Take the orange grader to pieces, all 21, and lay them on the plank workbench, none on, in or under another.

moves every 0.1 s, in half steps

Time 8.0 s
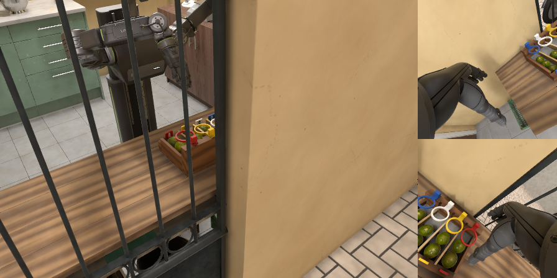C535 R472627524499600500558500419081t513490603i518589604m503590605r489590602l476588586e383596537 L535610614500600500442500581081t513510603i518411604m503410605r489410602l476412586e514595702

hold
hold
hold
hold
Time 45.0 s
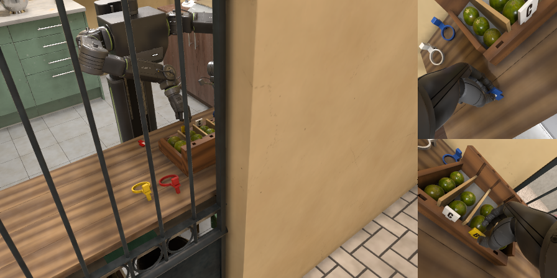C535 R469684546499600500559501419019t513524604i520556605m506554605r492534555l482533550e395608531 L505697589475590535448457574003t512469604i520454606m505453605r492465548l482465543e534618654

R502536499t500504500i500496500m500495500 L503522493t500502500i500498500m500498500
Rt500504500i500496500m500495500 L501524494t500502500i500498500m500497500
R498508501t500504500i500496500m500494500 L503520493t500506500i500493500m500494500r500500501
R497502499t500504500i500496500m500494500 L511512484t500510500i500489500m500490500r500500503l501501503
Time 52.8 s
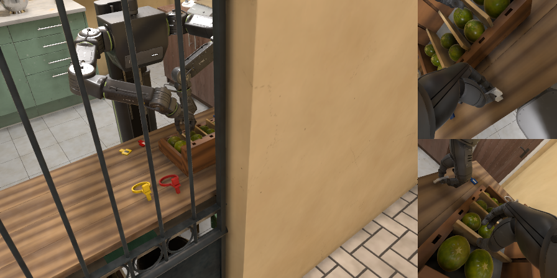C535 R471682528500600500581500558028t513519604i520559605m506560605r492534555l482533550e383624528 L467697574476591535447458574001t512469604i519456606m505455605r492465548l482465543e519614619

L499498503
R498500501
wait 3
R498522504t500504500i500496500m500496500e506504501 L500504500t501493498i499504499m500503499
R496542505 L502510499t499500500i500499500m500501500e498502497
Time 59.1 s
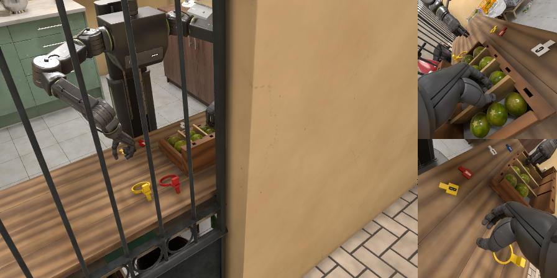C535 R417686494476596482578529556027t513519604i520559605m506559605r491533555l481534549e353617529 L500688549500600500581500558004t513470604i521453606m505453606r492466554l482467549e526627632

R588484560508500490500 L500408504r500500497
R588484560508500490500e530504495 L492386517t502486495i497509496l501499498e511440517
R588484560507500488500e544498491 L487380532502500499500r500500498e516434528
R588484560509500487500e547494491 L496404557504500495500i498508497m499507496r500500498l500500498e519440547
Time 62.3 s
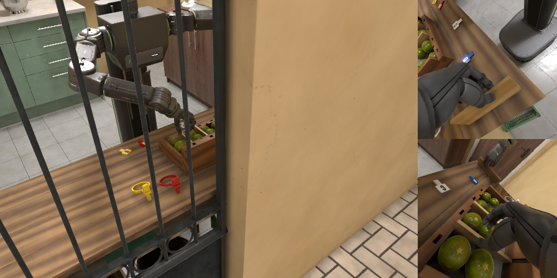C535 R471682528500600499581500558027t513519604i520559605m506559605r491533555l481534549e383621528 L531694614534591524574458553003t512470604i521454606m505454606r492465547l482465543e532618682

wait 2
R497522499t500504500i500494500m500495500l501499501 L494506499t501493498i499505499m500504499
R497544499502502499500 L493516497t499500500i500501500m500501500
R497550499i499494500m500495500 L488526493t500501500i500499500m500499500
R497540499t499503501i499494500m500495500 L487534491t500501500i500498500m500498500
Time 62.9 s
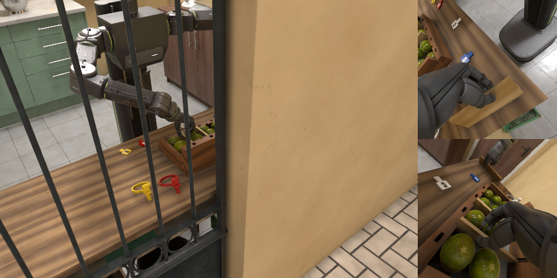C535 R471687528500600500581500558019t513523604i520553606m506554605r491533556l482533550e384624528 L531696613534591524574458553006t512471604i521453606m505453606r492465547l482465543e533619681

R497522499t499503501i500494500m500495500 L486534493t500502499i500498499m500498499
Rt500504500i500494500m500495500 L484530494t500502499i500497499m500498499
R497502502t500506500i500494500m500495500 L475518487t501509500i501490499m500490499r500500502l500502502
Rt500506500i500494500m500495500 L468506480t501513501i499485499m500486499r500501503l501502503
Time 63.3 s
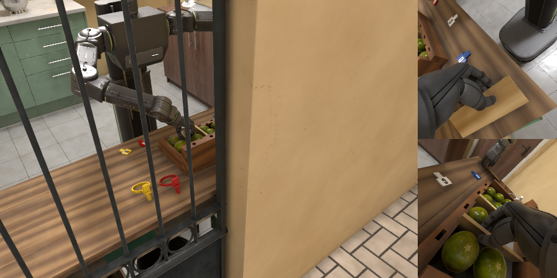C535 R471690528500600500582500558008t513527605i520547606m506548605r491533556l482533550e384626528 L528702611534591525574458553015t512475604i521448605m505448605r492465547l482465543e533621678

Rt500505500i500499499m500495500 L472484482t501513500i498488499m500487499r500503504l500501504
R497498499t500502499i499496498m500499499 L482462488t500504500i499496500m500496500r500501505l500501503
R496486500t501508497i498493497m499497498r500500499 L495438492495494503500t500498500m500501500
R496466500t501513495i498490497m499494496r500500497l500500498 L503418491491488508500i500502501r500499503l500500501
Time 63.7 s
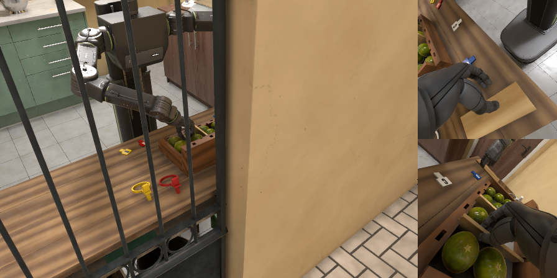C535 R471690528500600500582500558005t513529605i520546606m506547605r491533555l482533550e384626528 L525697609533591524574459554034t513484604i520438605m505438605r492466553l482467547e533620677

R497432499t502516494i498489496m499492496e495460496 L512406485488480510500r500500502l500500501
R495402503t502514495i497489496l501500498 L518400476484476513500l501500501
R488382515r500500498l501501498 L528400465483474514500l501500502
R477372524499500503500r500500498 L536406456483474514500
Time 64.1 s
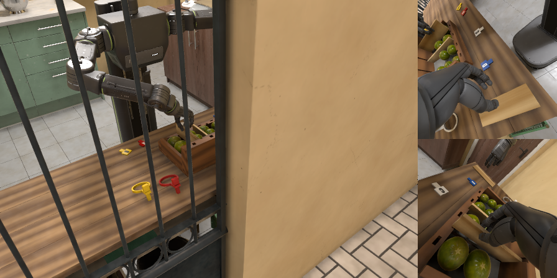C535 R471677528500600500582500558003t513530604i520545606m505546605r492533553l482533547e382618528 L528682605525595520569468565031t513482604i520439606m505439605r492466555l482467549e533616682

R469368518496500505500t502515494m500494497r500500498l500500498e473428498 L542412447484474515500
R460372500494500509500e471426502 L544422443484474515500l500500501e503480472
R435408473493498512500r500500498l500500498e459448503 L544430443483472514500
R410452449493498512500e442472502 L540438448483472514500
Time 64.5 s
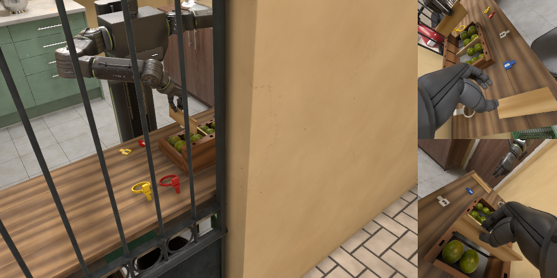C535 R464657529497600497582505557003t512530604i520545606m506546605r492533550l482533545e375607528 L535669596513598514560481577031t513482604i520439606m505439605r492466555l482467550e533613679

R393498433493500512500e432496501 L533446455483472514500
R385524424493500512500t502515495r500501498l500501498e430508502 L525456465481474515500
R384538423491500513500e436514503 L519468474480474513500
R384542423491500513500 L515478483482474512500
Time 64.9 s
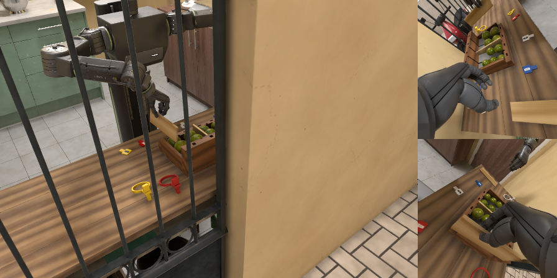C535 R447659517491599493581512557003t512529604i520544606m506546605r492534548l482535543e363607528 L540661589504600505549494587031t513482604i520439606m505439605r492466555l482467550e533612678

R382544424491500513500 L509486492487482509500
R382544424491500513500
R381544422491500513500t503515495i498492497r500501500e455514508
R383546421493500514500
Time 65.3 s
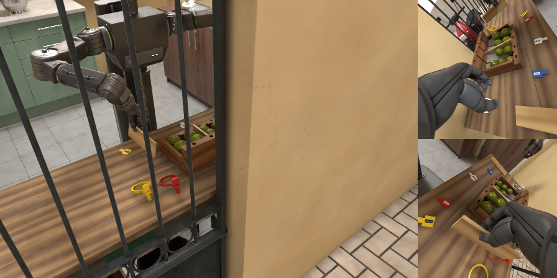C535 R428666504484598488580519557003t512529604i520544606m506546605r492534548l482535543e353610529 L541660588500600500542501591031t513482604i520439606m505439605r492466555l482467550e533613679

R384546423491500513500
R384546423491500513500
R384544423490500514500r500501499
R384544423490500514500
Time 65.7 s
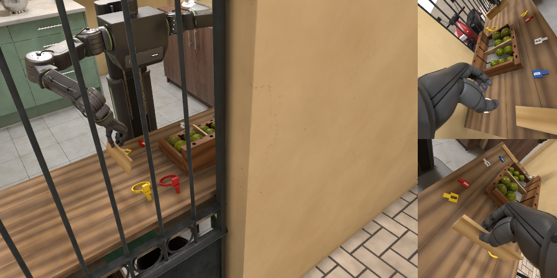C535 R409673491478596485579527555003t512530604i520545606m506546605r492535547l482535543e347613531 L541660588500600499542501591031t513482604i520439606m505439605r492466555l482467550e533613679

R386544426490500514500e491512504
R391546430491500513500
R407554441491500513500
R427564454491500513500
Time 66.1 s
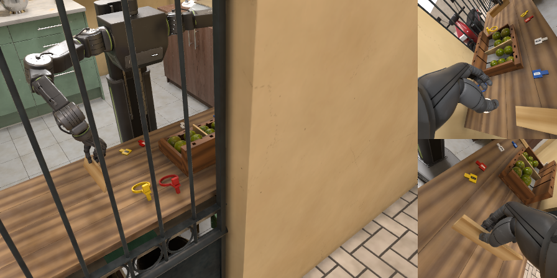C535 R391681479471594481577535554003t512530604i520545606m506546605r492536547l482535543e346616532 L541660588500600499542501591031t513482604i520439606m505439605r492466555l482467550e533613679

R452568469490498511500
R473566484490498511500
R488552493
R497538499
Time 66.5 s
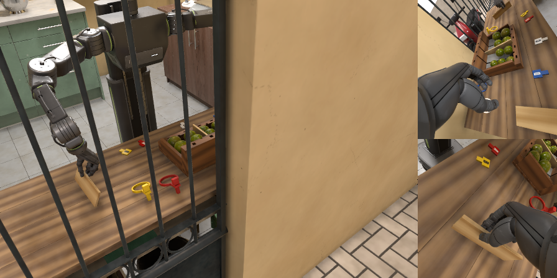C535 R385691475466591477574541553003t512530604i520545606m506546605r492536547l482535543e348620531 L541660587500600500542501591031t513482604i520439606m505439605r492466555l482467550e533613679

R498522501
hold
hold
hold
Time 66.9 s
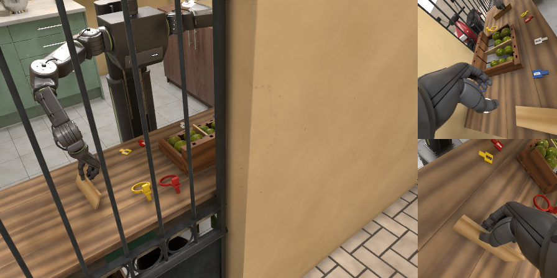C535 R385694475466591476574542553003t512530604i520545606m506546605r492536547l482535543e348621531 L541660588500600500542501591031t513482604i520439606m505439605r492466555l482467550e533613679

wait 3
L499500503
hold
hold
R502506503t502508498i499495498m499496498
R506514506t501500500i500499500m500499500
R511526510t500499500i500501500m500501500
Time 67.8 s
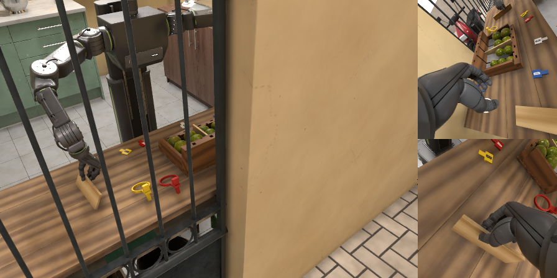C535 R386696475466591476574542553005t512528605i520546606m506546605r492536547l482535543e349622531 L541660588500600499542501591031t513482604i520439606m505439605r492466555l482467550e533613679

R512536511t500499500i500502500m500502500
R512538511t500498500i500503500m500503500
R513532513t500498500m500503500
R521518518t500492499i500512499m500509499r500500502l500500502e511502498
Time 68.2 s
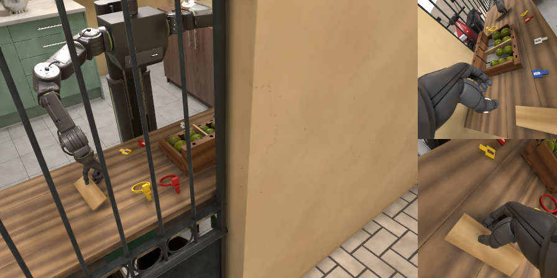C535 R388702477466591476574542553013t512525605i520550607m506551606r492536547l482535543e350624530 L541660588500600500542501591031t513482604i520439606m505439605r492466555l482467550e533613679

R530502524t500489499i500511498m500512499r500499503l500499503e508492497
R527474520501500497500t501491499i499512498r500499506l501498505
R524448518502500496500t501498500i500504499m500504500r500499505l500499503
R535426525505500492500t500503501i500500501m500499501l500500503
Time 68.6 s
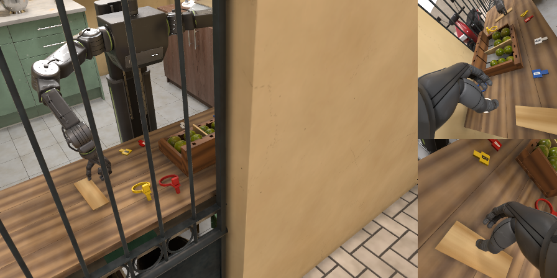C535 R393697480467591476574541553032t513517604i520561605m506561605r492534553l482533547e350622530 L541660588500600500542501591031t513482604i520439606m505439605r492466555l482467550e533613679

R557420540508500490500l500500502
R585434557510500489500i500498500r500499502l501500502
R604456569510502489500t500501500r500500502l500500501e522482493
R615472576510500489500l500500501e534486490
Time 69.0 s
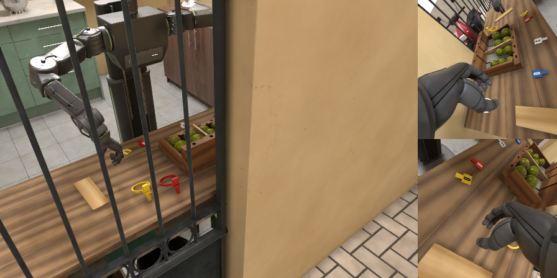C535 R404688487471594479576535554027t512519605i520559605m506559606r492534555l482533549e349618530 L541660588500600500542501591031t513482604i520439606m505439605r492466555l482467550e533613679

R620480580509500487500r500500501e542490487
R621482581509500487500e549496487
R621484581510500486500e555498489
R620482580510500486500
